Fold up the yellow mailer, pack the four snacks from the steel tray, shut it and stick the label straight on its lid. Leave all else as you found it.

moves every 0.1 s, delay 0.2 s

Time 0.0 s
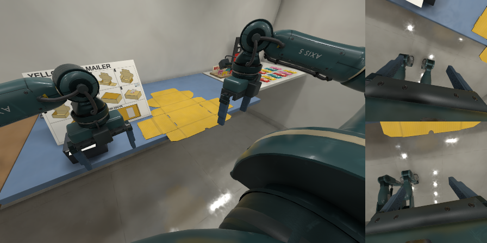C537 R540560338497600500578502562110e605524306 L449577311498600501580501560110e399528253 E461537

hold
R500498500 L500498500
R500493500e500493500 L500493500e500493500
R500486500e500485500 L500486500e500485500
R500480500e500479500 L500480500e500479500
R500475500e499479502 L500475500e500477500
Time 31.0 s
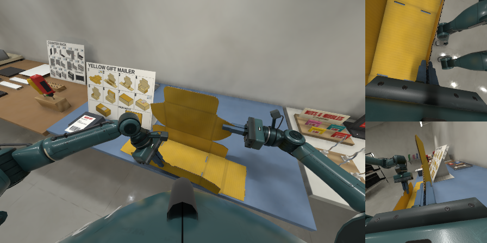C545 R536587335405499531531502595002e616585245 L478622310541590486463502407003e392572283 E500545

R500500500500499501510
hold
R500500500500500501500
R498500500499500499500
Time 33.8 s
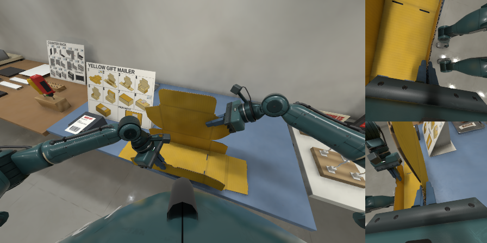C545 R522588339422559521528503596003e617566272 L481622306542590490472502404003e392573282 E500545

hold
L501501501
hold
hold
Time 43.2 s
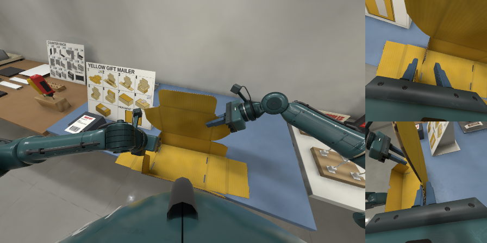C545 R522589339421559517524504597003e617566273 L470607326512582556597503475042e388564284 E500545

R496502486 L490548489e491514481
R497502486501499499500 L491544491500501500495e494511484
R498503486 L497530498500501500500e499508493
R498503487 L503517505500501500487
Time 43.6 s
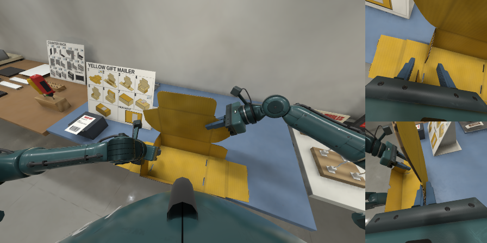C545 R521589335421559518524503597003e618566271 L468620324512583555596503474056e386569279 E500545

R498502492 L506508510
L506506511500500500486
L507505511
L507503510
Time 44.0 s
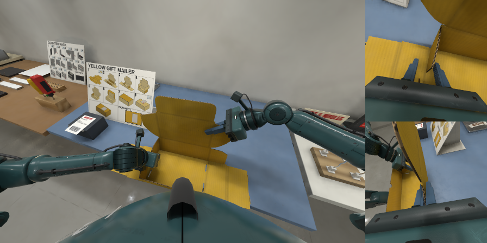C545 R520590330421558518523502597003e619566269 L468629325513583555596503473039e387572278 E500545

L505501506
hold
hold
L500500500500500500486
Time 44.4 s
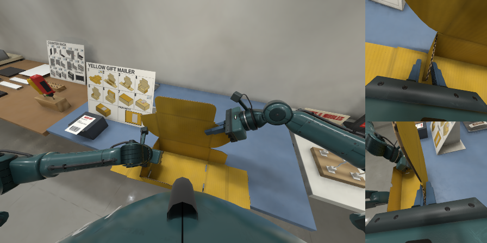C545 R520590330421559517523502597003e619566269 L471631329513583554596503473026e390573280 E500545

hold
hold
hold
L500500500501500500488
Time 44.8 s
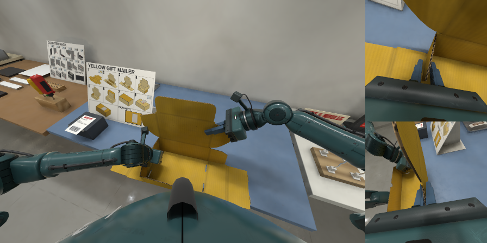C545 R520590330421559517523503597003e619566269 L471631329513583554596503473015e390573280 E500545

hold
hold
hold
hold
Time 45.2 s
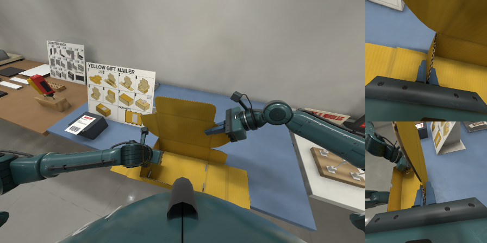C545 R520590330421558517523502597003e619566269 L471630329513582555596503473003e390573280 E500545

hold
L499501500500500500515
L499501500500500500508
L500500501
hold
R500501498
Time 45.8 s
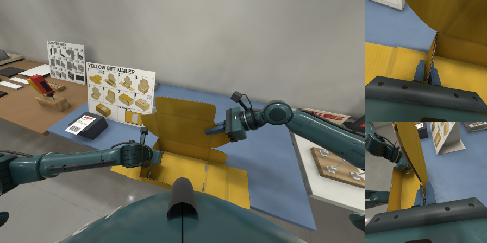C545 R520590330421559517523503597003e619566269 L470631329513583555596503473010e390573280 E500545

R499501495
R498501492 L500500500
R497501491
R497501492
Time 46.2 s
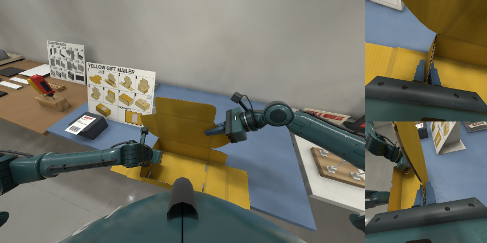C545 R519590329421558518524502597003e620566268 L471631329513583555596503472010e390573280 E500545

hold
L500500501500499500500
hold
hold
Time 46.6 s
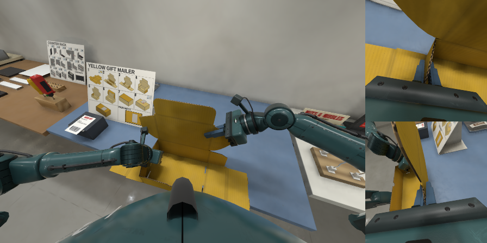C545 R519590326421558518524502597003e621565267 L471631329513583555596503472010e390573280 E500545

L500500500500500500490
hold
hold
hold
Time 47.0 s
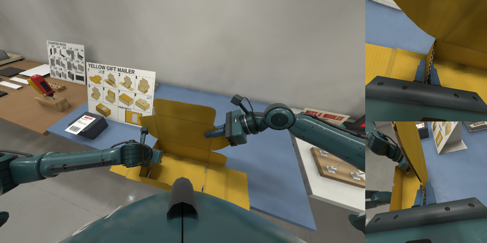C545 R519590326421558518524502597003e620565267 L471630329513583554596503473004e390573280 E500545

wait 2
R502501509 L502500510
R504501518 L505500519
R506501523 L506500524
R506501522 L507500522
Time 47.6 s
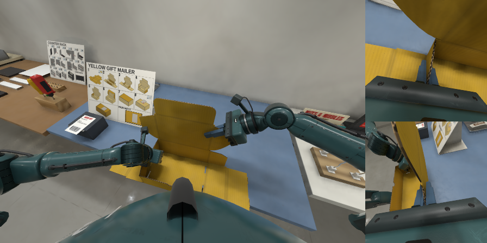C545 R519590328421558518524502597003e620566268 L471631330513583554596503473002e390573281 E500545

R506500521 L507500522
R506500520 L506500521
R503501513 L504500514
L501501505
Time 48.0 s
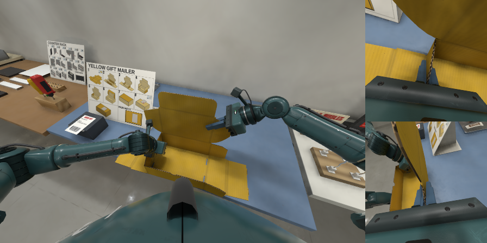C545 R522590337421559518524502597003e617567272 L474630339513583554596503473002e395573285 E500545

Le500498501
R500501499500499499500
hold
hold
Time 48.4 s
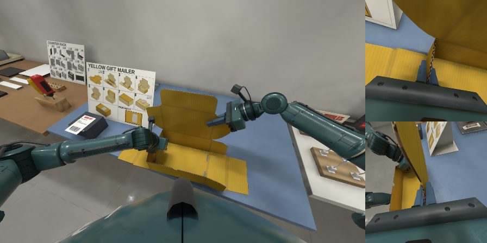C545 R523590340421559518524502597003e616567273 L474631343513583554596503473002e396573287 E500545

L500501500501500500538
hold
R500501500
hold
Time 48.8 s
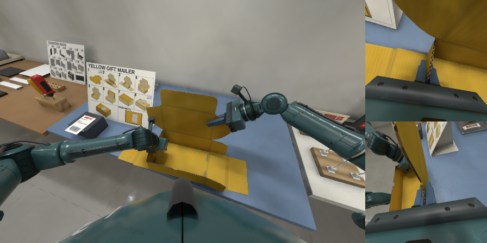C545 R523590340421559518524502597003e616567273 L475631343513583555596503473010e396573287 E500545

hold
hold
L499499500500500500519
L498492497500501500500
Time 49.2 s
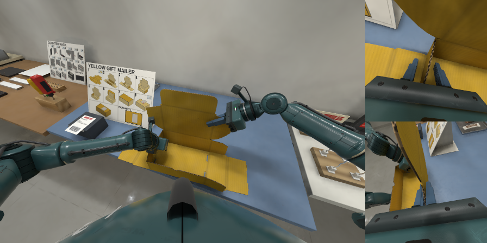C545 R523590340421559518524502597003e616567273 L475631342513583555596503473040e396573287 E500545

L496484492501502500515
L493486483
L490493476
L489498473
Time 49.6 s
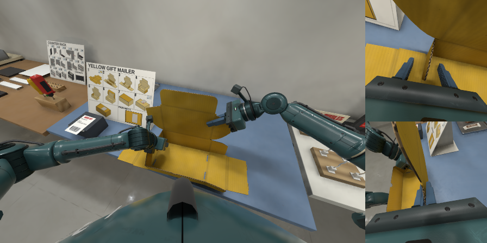C545 R523590340421559518523502597003e616567273 L473626340514582555596503471061e394571286 E500545

L490499475
L494499485
hold
hold
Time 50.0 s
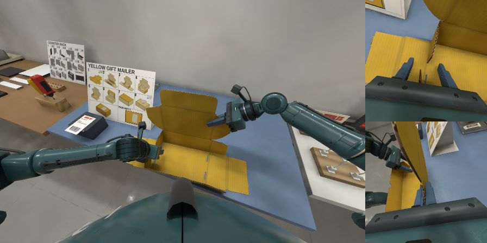C545 R523590340421559518523502597003e616567273 L469625329514582555596503471061e388571280 E500545

L500500500
L500500499500500500481
L500504494500499500500
L500508489500498500469e498503497
L500508491e500503498
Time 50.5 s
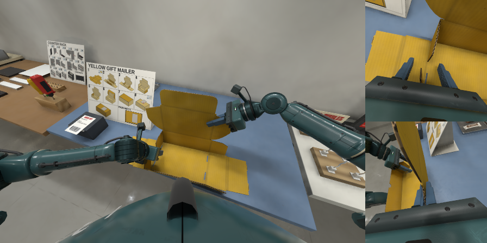C545 R523590340421559518523502597003e616567273 L469625329514582555596503471059e387570279 E500545

L501507497500500500485e501502500
R499501498 L503507502
R498501495 L503506505
R498502493 L503505507
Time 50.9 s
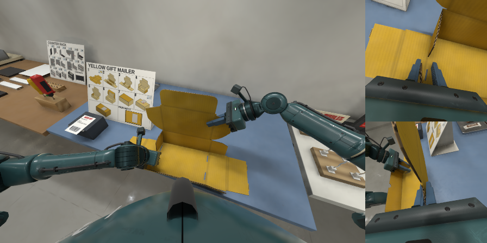C545 R523590340421559518523502597003e616567273 L469628326513582555596503473026e388572278 E500545

R498502493 L503506508500500500492
R498503494 L504507508
R498503494 L503507507500499500500
R498504495 L502506504
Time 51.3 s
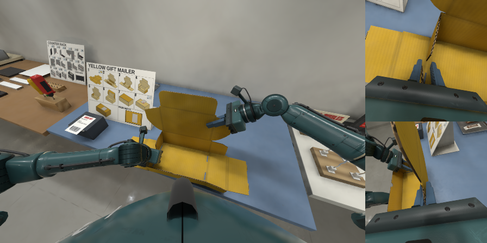C545 R522589338421559519523501597003e617567272 L470629329513583555596503472018e389572280 E500545

hold
L500505500501500500492
hold
L499505500501500500489
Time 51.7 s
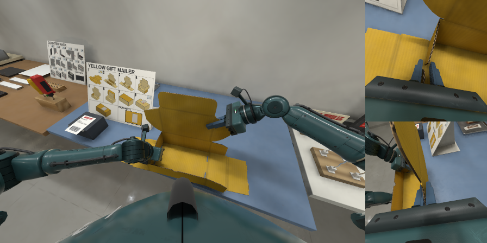C545 R522589337421559519524500597003e618567272 L471630331513583554596503473018e390572281 E500545

hold
hold
hold
hold
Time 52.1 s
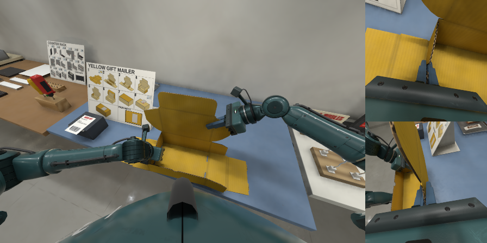C545 R522589337421559519523500597003e617567272 L471630331513583554596503472003e391572282 E500545

hold
R499504499498499500514
R499504499498499500513
R499503499498500500500
hold
R510499498
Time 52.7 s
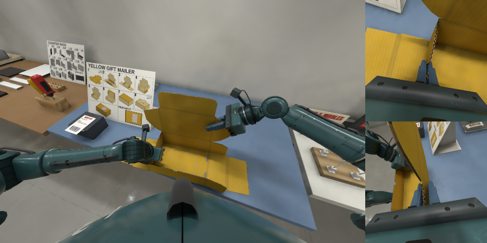C545 R521590337421559518523501597016e617567272 L471630330513583554596503473003e391572282 E500545

R527499494
R541498490e522481471
R546498488e523476467
R545501491497503501500
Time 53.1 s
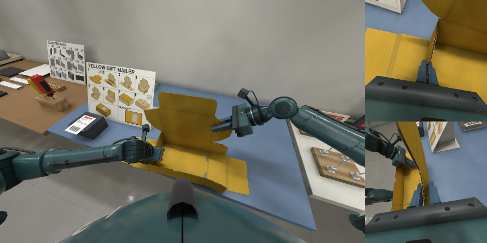C545 R529590335422559518523502597016e620565268 L471630330513583554596503473003e391572282 E500545

R542507495492509504500
R533514500486516506497
R520519506481522508507
R511523510478526510500
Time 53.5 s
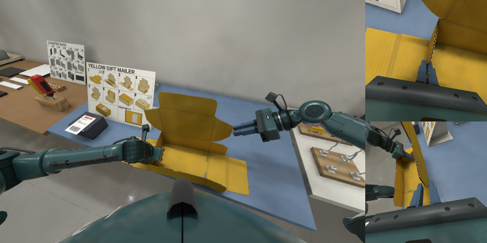C545 R548592331421558521532510594016e629556254 L471630331513583554596503473003e391572282 E500545

R508524511477527510500
R505526510476527510496
R500529510477527510500
R493534508478527510495
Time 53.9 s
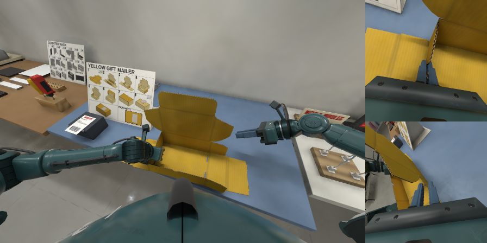C545 R554602335423555532559544568013e630556251 L471630330513583554596503472003e391572282 E500545

R485538507479525509500
R480541506479524509495
R478541505480524509500
R483531495485519507500e493509510
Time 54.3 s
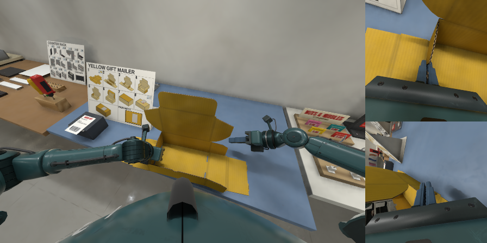C545 R550618338429557542569568524000e627561253 L471630331513583554596503472003e391572282 E500545

R491514478493510505500
R495501469498503501500
R492499471498501495500
R489499479498501492500e500506491
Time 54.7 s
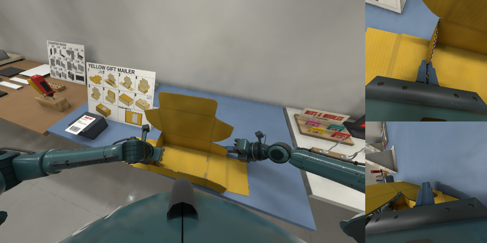C545 R545629332434558547564576497000e625565256 L471630330513583554596503472003e391573281 E500545

R486499482498502490500
R480500483496503485500
R476499488494503480500
R476498493492503479500 L498505500502498500500
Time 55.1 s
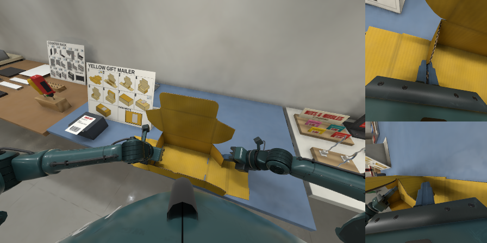C545 R540628323442567546574567493000e626567252 L471630330514583553596502471003e390572281 E500545

R477498497491503479500
R475500501491503479500
R474501506491503479500
R472501514491502479500e443509556 L499505500501499500500
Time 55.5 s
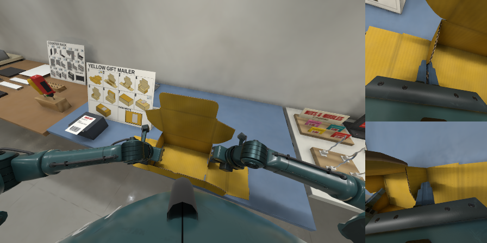C545 R530627320468586540590541483000e615579264 L471630330514583554596503472003e390572281 E500545

R474500522492501481500e445498552
R479500530493501487500e453494540
R486501528495501493500e467494525
R493501517497500497500
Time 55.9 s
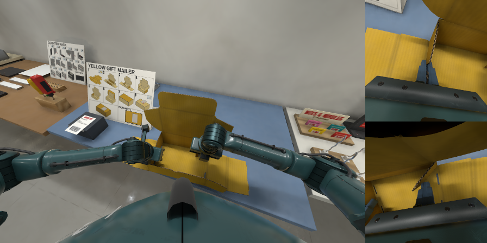C545 R519626327496595530597512477000e592584285 L471630330513583554596503473003e391573281 E500545

hold
hold
hold
hold
hold
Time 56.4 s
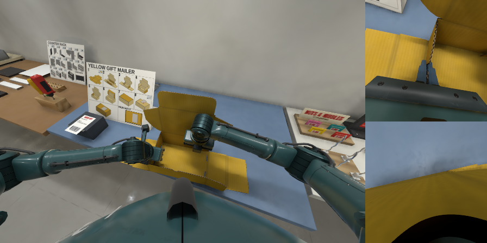C545 R517626333500597526597507476000e583582292 L471629330513583554596503473003e391573281 E500545

R501501501
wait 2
R503500478503500504500
R506497457505499509500
R506487452500499509500
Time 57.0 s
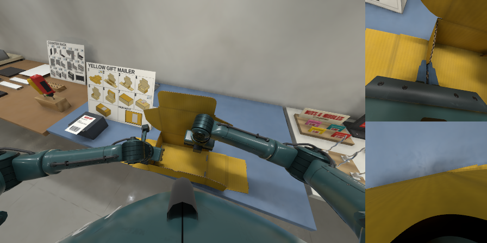C545 R517626332499596527597508476000e583582292 L471629330513583554596503473003e391573281 E500545

R504476461491499505500
R502469476481499498500e496483517
R503466485474499493500e489468533
R509472476471499496500e502462526
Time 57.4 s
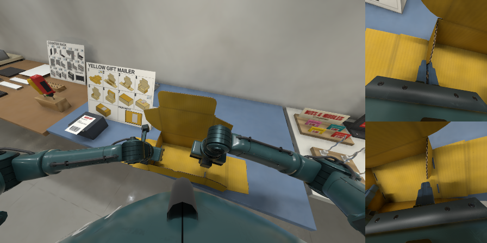C545 R519620314489597522596516477000e593585284 L471629330513583554596503473003e391573281 E500545

R517482461471499500500e520467508
R520492451476499500500e524480496
R518499448483499498500e520487493
R514510451494498493500e509492497
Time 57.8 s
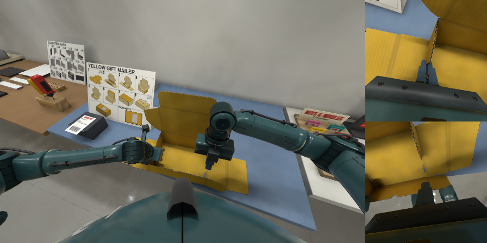C545 R525610301494598483597502475000e595571292 L471630330513583554596503473003e391573281 E500545

R509520458504498489500
R502530476515499488500
R498534497522499491500
R505523514517499497500
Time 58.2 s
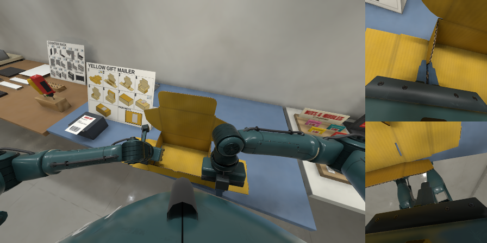C545 R530616282505598480597490477000e599569291 L471630330513583554596503473003e391573281 E500545

R515509524508500501500
R517500531503500505500
R512498533502500507500
R505498534502500508500
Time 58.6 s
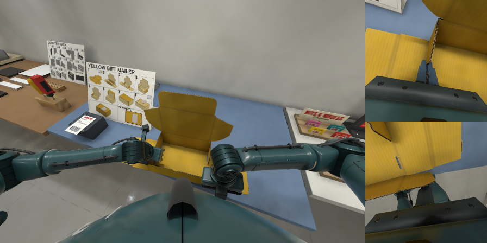C545 R533624288509600500596491475000e599571290 L471630330513583554596503473003e391573281 E500545

R496498534501500507500
R486499531501500504500 L500505500
R478499526e480501517
R472499519e474502520
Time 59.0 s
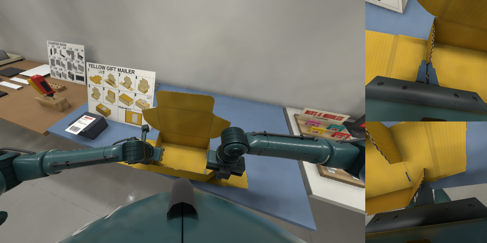C545 R534623302499600502597502475000e605567287 L471630331512583554597503474003e391573282 E500545

R468500513e471503520
R466500504
R466500495
R469501486
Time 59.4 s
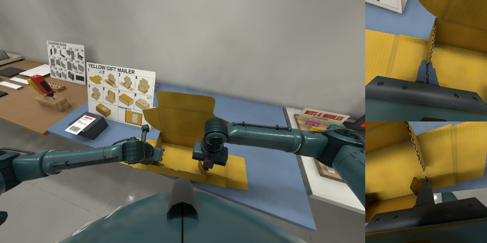C545 R522623310498600502597502475000e595568294 L471630330513583554596503473003e391573281 E500545

R474502481
R484501486500500501500
R496500498
R511501516
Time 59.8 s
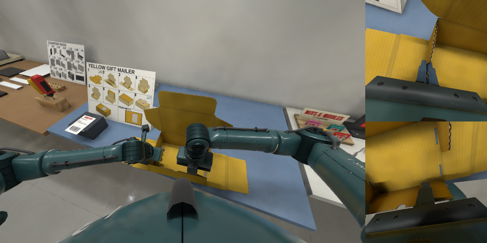C545 R510623304499600503597502475000e583571299 L471630330513583554596503472003e391573281 E500545

R522502531
R527502539
R527501536
R521500516
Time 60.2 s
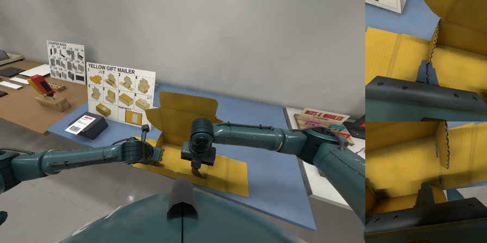C545 R515624312498600502597503475000e586570298 L471630330513583554596503472003e390573281 E500545

R514496494
R507476489e511487500
R507457494500500502500
R521462493502500508500
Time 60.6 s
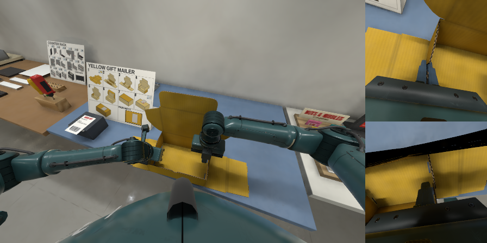C545 R523622316498600502597503475000e593568296 L471630330513583554596503472003e390572281 E500545

R539481487504500514500e558493454
R550498484504500516500 L499505500500500498500
R553507485503500515500 L499504501500500496500
R553513484502500511500 L498504501499499494500
